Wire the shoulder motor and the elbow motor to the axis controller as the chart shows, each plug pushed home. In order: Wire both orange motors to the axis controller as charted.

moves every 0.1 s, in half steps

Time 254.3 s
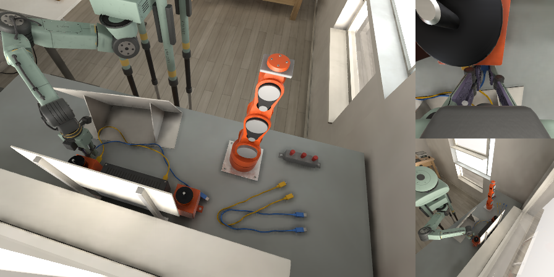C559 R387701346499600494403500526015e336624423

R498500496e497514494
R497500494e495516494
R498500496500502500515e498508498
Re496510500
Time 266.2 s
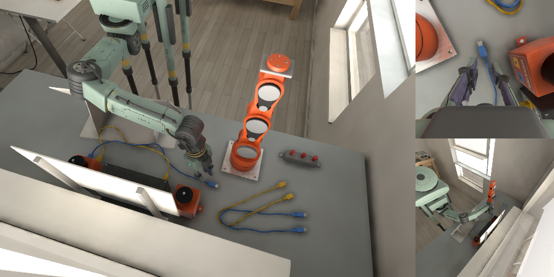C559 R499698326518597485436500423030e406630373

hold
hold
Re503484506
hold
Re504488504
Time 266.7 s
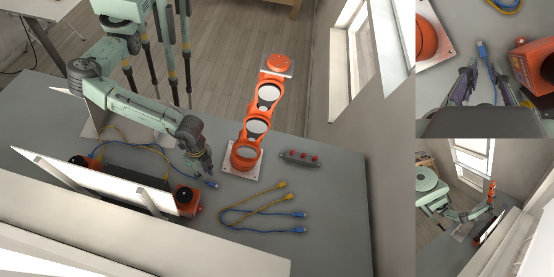C559 R499698326519597484436500423030e407628374

hold
hold
hold
R502504498500490500500
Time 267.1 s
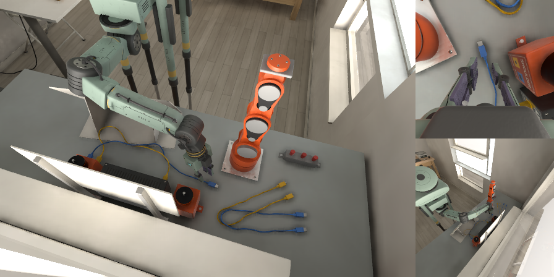C559 R499698326518597485436500423030e407627374

R503508494500480500500
R505510491500476500500
R507512491500474500500
R507512493500478500500
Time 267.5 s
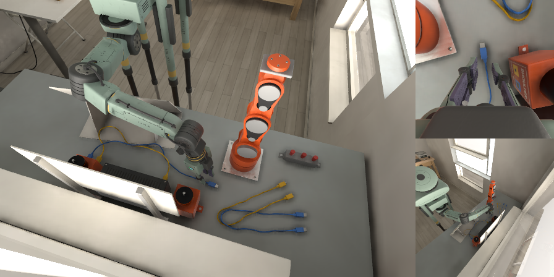C559 R500700324521597488451500413030e408632373

R503510494500484500500e504510498
R502506496500490500500e502502500
hold
hold
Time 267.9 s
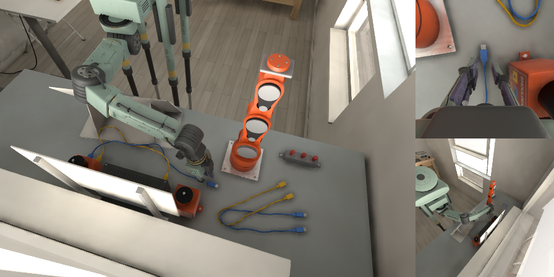C559 R501702323522597490458500409030e408633372

hold
Re500490504
Re505476508
Re509466511
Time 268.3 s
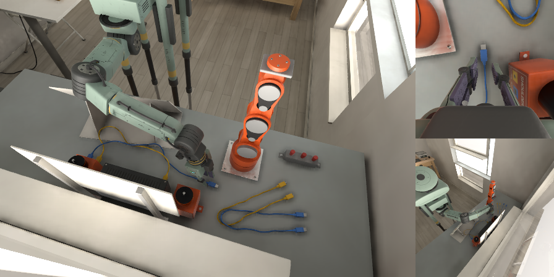C559 R501702323522597490458500409030e409630373

hold
hold
hold
hold
R504510496500492500500
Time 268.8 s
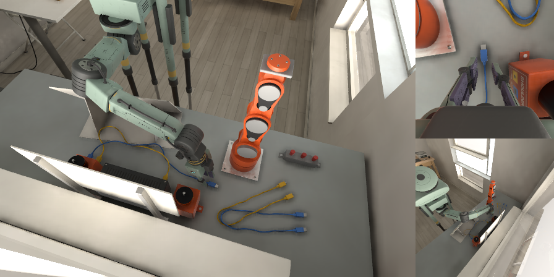C559 R501702323522597490458500409030e410628374

R505520493500486500500
R508528495
R508528495e510512497
R506524497e508510497
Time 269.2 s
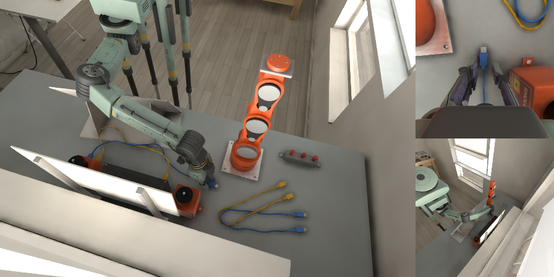C559 R503708322522597491464500407030e412633372

R504516500e504504500
R502510500
hold
hold
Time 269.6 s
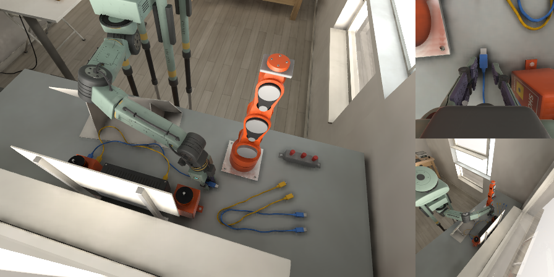C559 R503709322522597491464500407030e413633372

R500500500500500500470
hold
hold
hold
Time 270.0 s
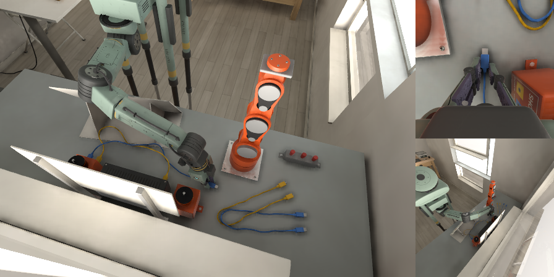C559 R503709322522597491464500407016e413633372

hold
hold
hold
hold
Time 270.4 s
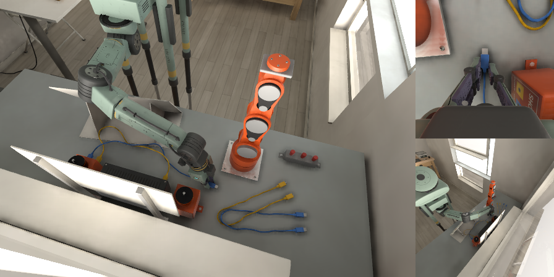C559 R503709322522597491464500407015e413633372

hold
hold
hold
Re507478507
Re513466511
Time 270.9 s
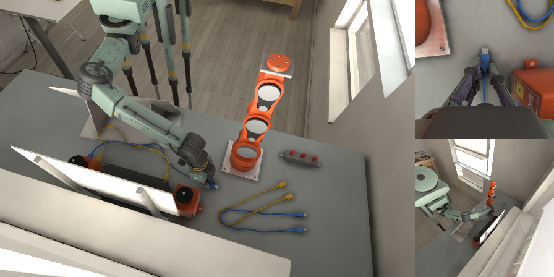C559 R503709322522597491463500407015e413631373

hold
hold
hold
R494478503
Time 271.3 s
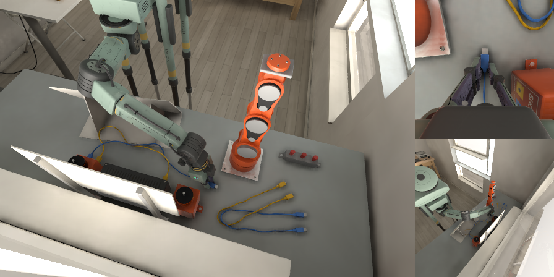C559 R503709322522597491464500407015e414629373

R486456505500502500500e476492503
R471446511498518498500e452486505
R453454515498536498500e437482509
R444470520498550498500e431486511
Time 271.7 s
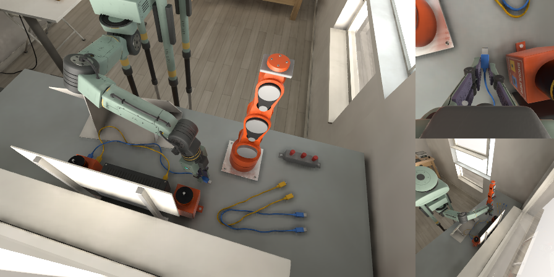C559 R493698325521597484442499419015e401624376

R436484523498560498500e429500509
R434488525498564498500e430512507
R436486523500560496500e436518507
R461490514502538498500e464514504
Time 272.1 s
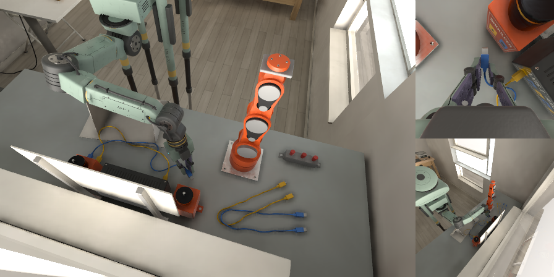C559 R481695330515596475416500446015e389626377

hold
R500502500
hold
hold
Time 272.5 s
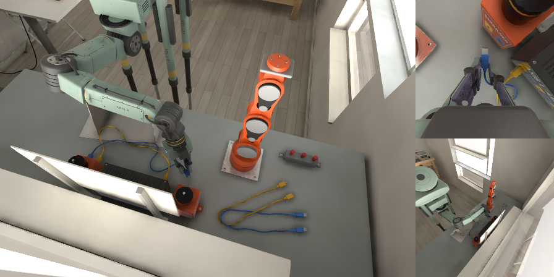C559 R481695330514596476414500449015e388627377

Re496514496
Re495526492
R500500500
hold
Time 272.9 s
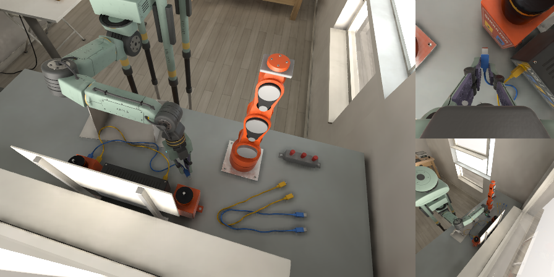C559 R481695330514596476414500449015e388630376

hold
R473490509500526498500
R446484520502554498500e461488516
R436482523504560498500e459504512
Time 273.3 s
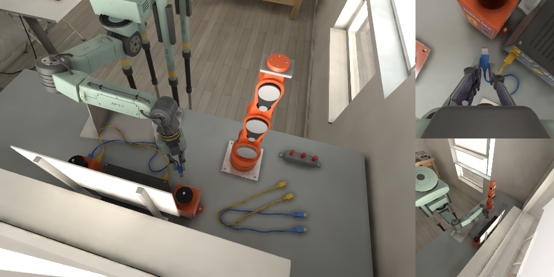C559 R473693333509596473404501472015e383629378

R442490520504556500500e469496513
R444498518504552502500e479496510
R446502520506550503500e478514504
R447516512506548503500e480518502
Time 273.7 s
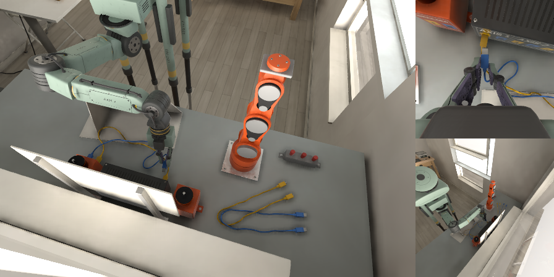C559 R461692337498597475401501512015e377630381

R452532501504542504500
R471538489502524502500
R486538481
R495524486
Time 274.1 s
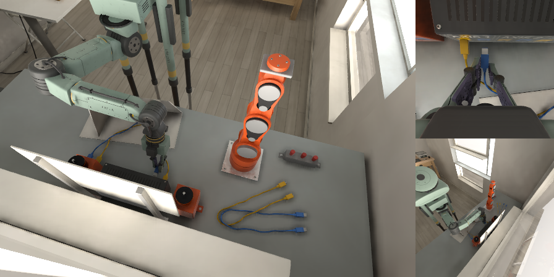C559 R455700335493597477404500527015e375634380

R499508494
hold
hold
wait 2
Re502488502
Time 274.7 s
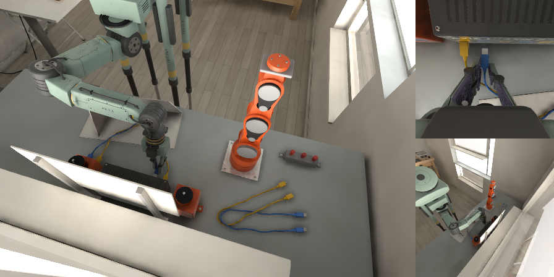C559 R455701334494597477404500526015e375634380

Re507466507
Re509454511
Re509464509
hold
